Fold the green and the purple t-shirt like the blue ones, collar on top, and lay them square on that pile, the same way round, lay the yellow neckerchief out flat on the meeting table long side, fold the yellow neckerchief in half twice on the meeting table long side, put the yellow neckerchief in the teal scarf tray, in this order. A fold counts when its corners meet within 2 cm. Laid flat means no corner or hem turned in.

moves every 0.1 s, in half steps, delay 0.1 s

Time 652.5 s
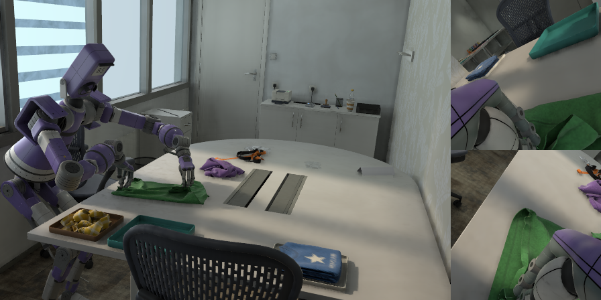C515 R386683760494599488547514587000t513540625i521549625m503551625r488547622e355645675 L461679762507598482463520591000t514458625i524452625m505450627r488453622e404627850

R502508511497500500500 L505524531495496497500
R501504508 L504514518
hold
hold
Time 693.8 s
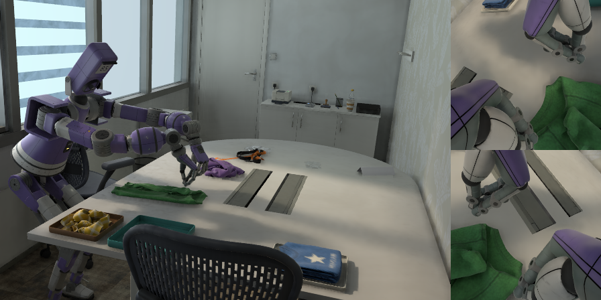C515 R462666735479598495596521521000t512551621i521547624m503552626r487551622e378620714 L472666769485598515430479568000t514452623i521447626m504449626r487449621e413613834

Lt502497499m500502499
Lt503492497i499509496m500504498
Rt504508497i499494498 Lt504485494i499513495m501506497
Ri499495498 Lt503486494i499512495m501505497
R497500500t504507497m501494497 L497500500t503488495
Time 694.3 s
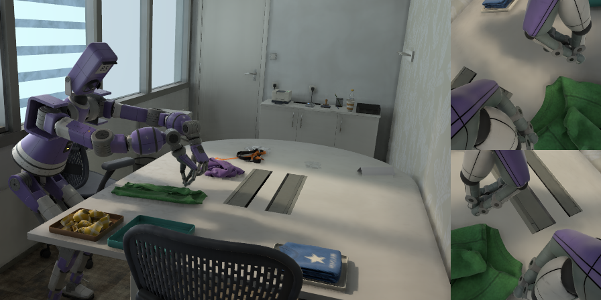C515 R462666735479598495596521521000t512552622i521547624m503552626r487551622e378620714 L472666769485598515430479568000t513452623i522448626m503450625r487449621e413613834

R480498503501498498500t504499499i500502499m501500498r500505500 L480498503500502500500t502497498i498505498m500499499r500495501
R458498507501496498500t503483502i500513501m501510500r500512500 L460496508500504500500t501513501i499492500m500490499r500490500
R436498511501494498500t503473503i501525503m501515500r500515500e461520438 L435494513498508499500t501524502i499483500m500486500r500481500e499498568
R421496515501492498500t503472504i501520502m500512500r500510499 L418496515498510499500t501524502m500483501r500486500
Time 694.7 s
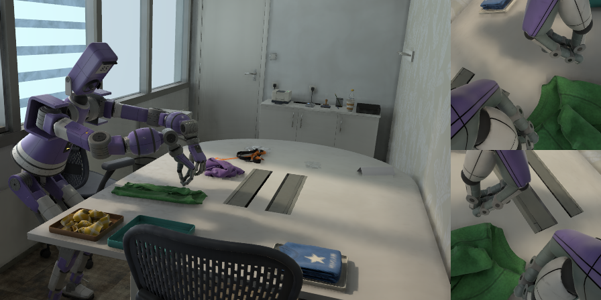C515 R460665736480598496596520522000t512552621i521548623m503554625r487554622e374622709 L470666770485598515431479569000t514452622i523448626m504448625r487446622e413614839

R417498517500490500500i500515501m500509500r500509500 L415498516498508499500i499488500r500491500
R417498517502490501500m500505500 L414500515499508502500i499495500
R418498515502490501500 L414500515499510502500
R415498516502490501500 L414500515499510502500e488500548
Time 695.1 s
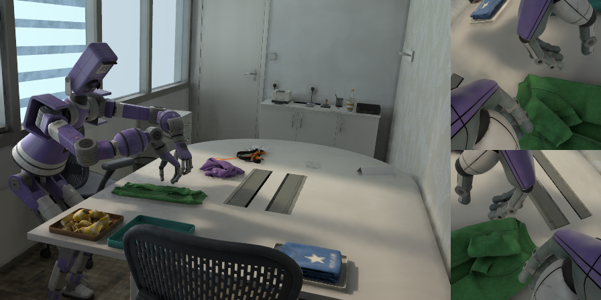C515 R441665740483598494594518529031t515524624i521570625m504569625r487570622e364627696 L450665773488598515435481574031t515476624i521430626m504430626r487430621e411614854

R417498517503490500500 L415500516499510502500e488498541
R418500518501492498500 L416500514500510500500e488500538
R418504518500492500500 L418504515500508500500e487502535
R418506518500494503500 L420508517500506503500
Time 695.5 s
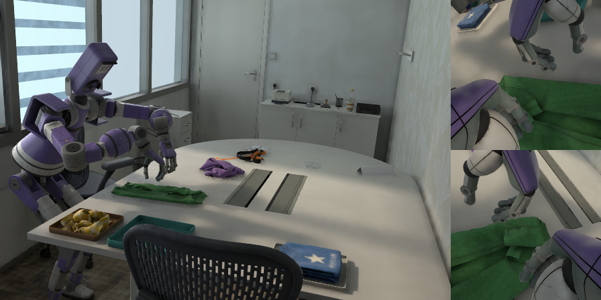C515 R423664744485599494592516535032t515523624i521571625m504570625r487571622e354629688 L432665777490598514441483579032t515477624i521430626m504430626r487429621e409615863

R417512520499496504500 L420512517502506504500
R420520519499496504500e469504481 L421516518
R422526521499494504500 L425524520502504501500
R423530522 L426530521502506501500
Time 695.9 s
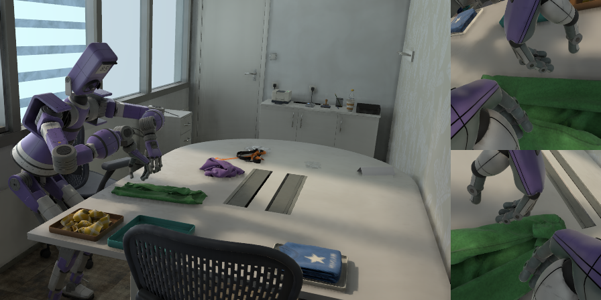C515 R404667748484598492590518539032t515523624i521571625m504570625r487571622e346631683 L414667781490598515444481581032t515477624i521430626m504430626r487429621e406617869

R421536525499496504500 L423536519503504502500e491518513
R425538526499496504500 L424536517503504502500e493518507
R438536522500496503500 L436532514
R454528516 L452528513500502503500
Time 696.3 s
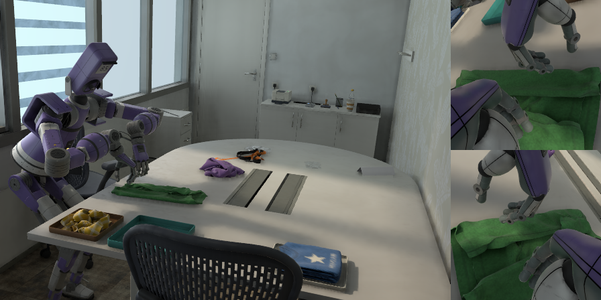C515 R389673753482598491589520541032t515523624i521571625m504570625r487571622e340635681 L399674785490598517447480582032t515477624i521430626m504430626r487429621e404621872

R475514507 L475516507500502503500
R494504501499498502500
hold
R500500500
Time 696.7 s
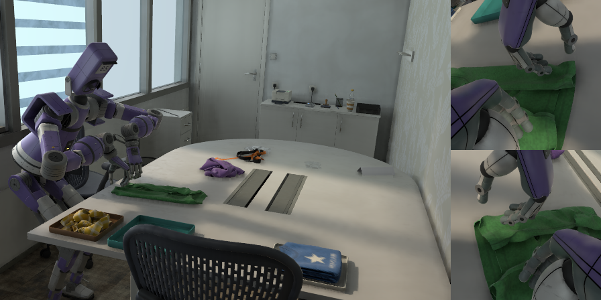C515 R381678755482598491588520542032t515523624i521571625m504570625r487571622e337638681 L391678787489598518448479583032t515477624i521430626m504430626r487429621e403624873

hold
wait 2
L500502500
hold
hold
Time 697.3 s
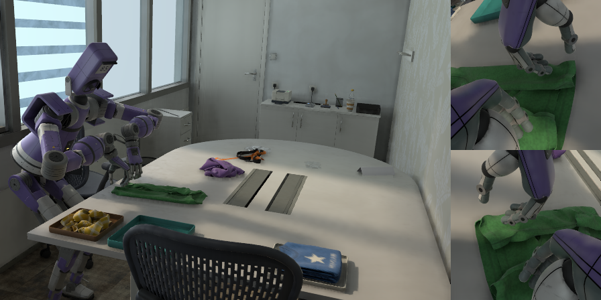C515 R381678755481598491588521543032t515523624i521571625m504570625r487571622e337637681 L391678787489598518449479583032t515477624i521430626m504430626r487429621e403624873

hold
R503504500501500498500 L495504494498500499500
R504508498502502497500 L491508489497498498500
R506514495503502495500 L489512485495498497500
R507518493503502492500 L487518484493498495500
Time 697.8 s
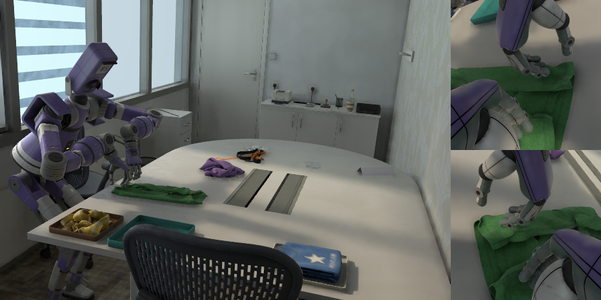C515 R382679755482598492588520543032t515523624i521571625m504570625r487571622e336638681 L390679786489598517448480583032t515477624i521430626m504430626r487429621e403625872

R506522495504502491500 L490522486492498494500
R504522498504502491500 L494524491492498494500
R501524498505502489500 L495524497490498493500
R500524497508502486500 L496524502487498491500
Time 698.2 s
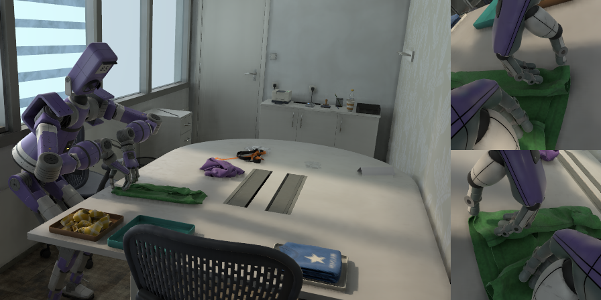C515 R383684754488599495590513542032t515523624i521571625m504570625r487571622e331639680 L388684783493599511446487583032t515477624i521430626m504430626r487429621e402630870

R498522499508502486500 L496520502487498491500
R498516499504502488500 L498516503490498493500
R498510499 L499510502
hold
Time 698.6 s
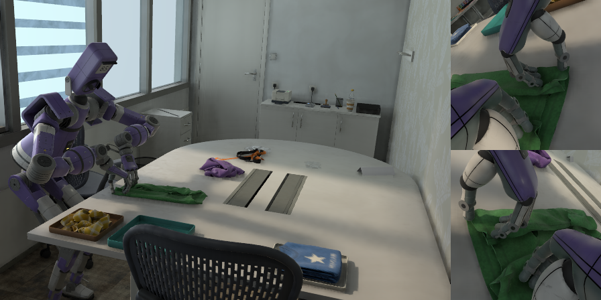C515 R384688754498600499591502541032t515523624i521570625m504570625r487571622e324641679 L387688783499600502444498583032t515477624i521430625m504430625r487429621e397634875

hold
R500504500
Rt500505500i500496500m500496500r500495500 Lt500495500i500505500m500505500r500505500
hold
Ri500496500m500496500r500495500 Li500505500m500505500r500505500
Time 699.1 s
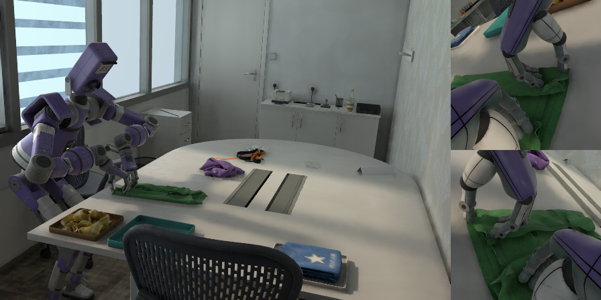C515 R384688754499600499591501541030t515524624i521569625m504569625r487569622e324641679 L387688783500600501444499583030t515476624i521431625m504431625r487431621e397635875

Rt500504500i500496500m500496500r500495500 Lt500496500i500505500m500505500r500505500
Ri500496500r500495500 Li500505500r500505500
Rt500503500i500496500m500496500r500495500 Lt500496500i500505500m500504500r500505500
Rt500503500i500495500m500496501r500494500 Lt500496500i500505500m500504500r500505500
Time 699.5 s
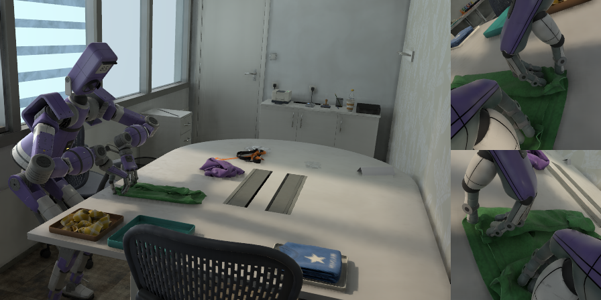C515 R384688754499600499591501541019t515530624i521564625m504563625r487562622e324641679 L387688782500600501444499583017t515470624i521438626m504438625r487438622e397635875

Rt500503500i500495500m500496501r500494500 Lt500496500i500506500m500504500r500505500
Rt499504500i500495500m500496500r500494500 Lt500496500i500506499m500505500r501505500
Rt499504500i500494500m500495500r500494500 Lt500496500i500507499m500505500r501505500
Rt500504500i500494500m500495500r500494500 Lt500496500i500506500m500505500r500505500
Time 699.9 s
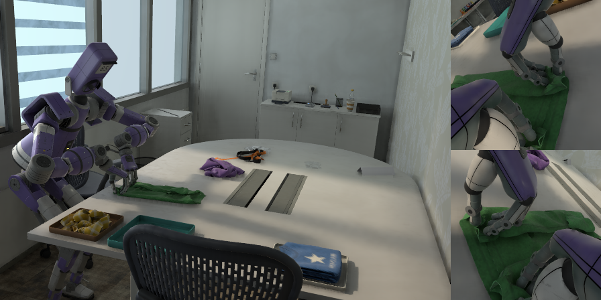C515 R384688754499600499591501541011t515533624i521560626m504559625r487555622e324641679 L387688782500600501444499583008t515466624i521443626m504442625r487444622e397635875

Rt500504500i500493499m500495500r500494500 Lt500496500i500506500m500505500r500505500
Rt500505500i500493499m500495500 Lt500495500i500501499m500505500r500505500
Rt500505500i500493499m500495500 Lt500495500i500500499m500505500r500505500
Rt500507500i499493499m500494500 Lt500494500i500500499m500505500
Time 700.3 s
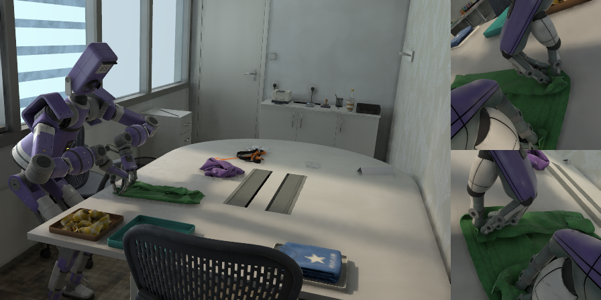C515 R384688754499600499591501541003t515536625i522554626m504553626r487548622e324641679 L387688782500600501444499583000t515462625i521447626m504449625r488450622e397635875

Rt500505499i499496499m500498499 L500506503t500493499i500499499
Rt501514496i499491497m501495498 Lt500493499i500500499m500501499
Rt502523492i499487495m501492496 Lt501489496i500508497m501504498
Rt502527490i498485494m501490496 Lt501481493i499512495m501506497
R500500497 L502502501503500502500t502476490i498513494m501508496
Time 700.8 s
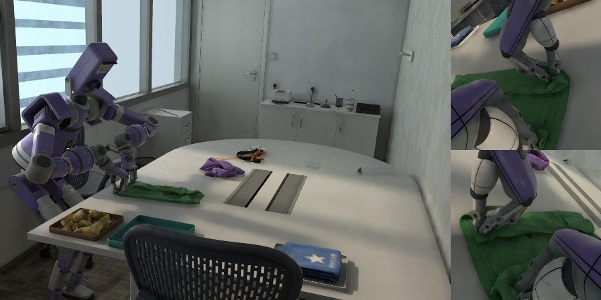C515 R384688754499600499591501541001t515536626i522552626m504552626r487547622e324641679 L387688782499600501444499583000t515461626i521449626m504451626r487453622e397635875

R502494497499500504500 L504496501
R507486497497500508500 L508486499505500503500e514482490
R508480499497502508500 L511478498507500505500e518476486
R510476497497500508500 L512476496507500505500e516476487
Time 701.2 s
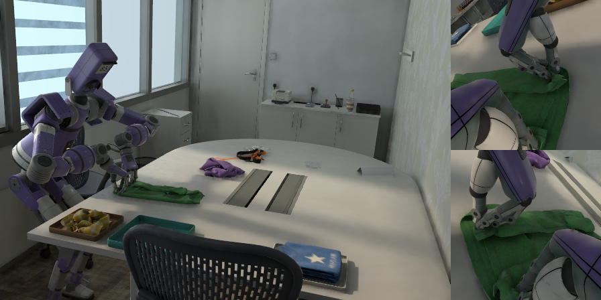C515 R384686754496600498591504541000t514536626i519551626m504552627r487547622e326641679 L388687783498600503445496583000t513460625i520455624m505452626r487454622e399633874

R510476497497500508500 L512476496507500505500
R510476497497500508500 L511476498507500505500
R510476497497500508500 L510476500507500505500
R508478499497500505500 L508480499507500505500
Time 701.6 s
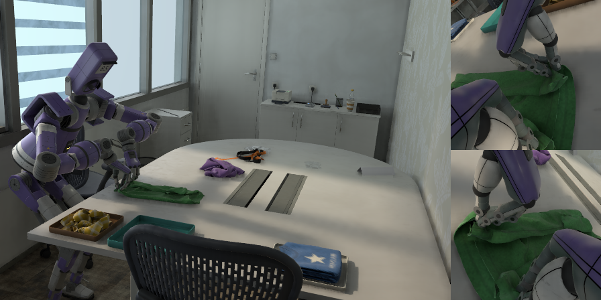C515 R386681753491599496591510540000t514536626i519551626m504552627r487547622e331638679 L390681782494599508445490583000t512460625i520455624m505452626r487454622e402628871

R506484499498500503500 L507484497
R503490500 L504490498502500501500
R500498500499500502500
hold
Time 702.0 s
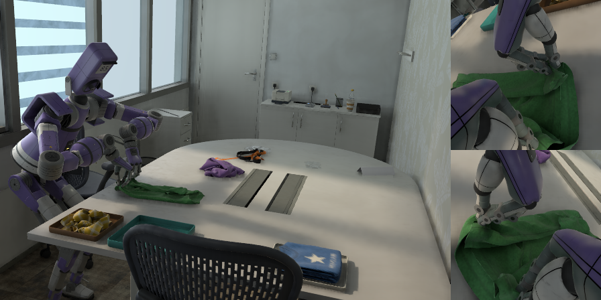C515 R387678753488599495591513540000t514536626i519551626m504552627r487547622e334637680 L392678782492599511445486582000t512459625i520455624m505452626r487454622e403626870

R500500500
hold
hold
R497506500 L497504500
R492512501501500498500 L493510503
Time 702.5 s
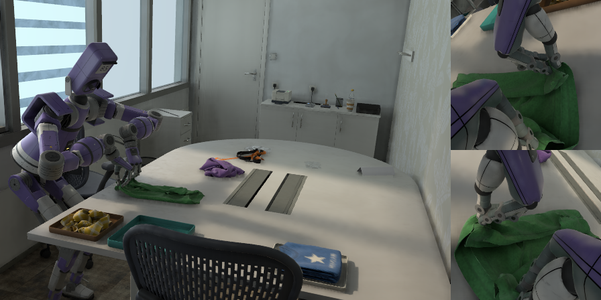C515 R387677753487599494591514540000t514536626i519551626m504552627r487547622e335637680 L392678782492599512445486582000t512459625i520455624m505452626r487454622e403626870

R486518502 L489518505498500499500
R480522503501500498500 L488524506497500498500
R479524505502500497500 L487524505
R479524505e482504495 L485524504498500499500
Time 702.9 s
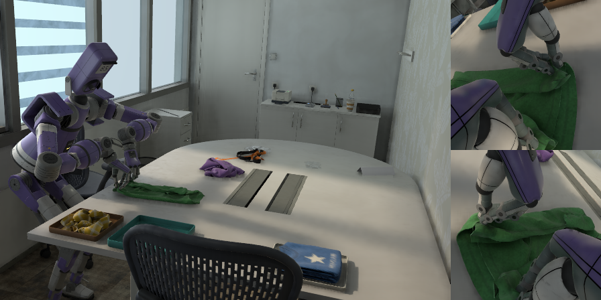C515 R384682754489599495591512540000t514536626i519551626m504552627r487547622e332639680 L390682783493599510445488583000t512459625i520455624m505452626r487454622e402628871

R483520503501500498500 L488520504498500499500
R488516504 L492516504498500499500
L496508502498500499500
hold
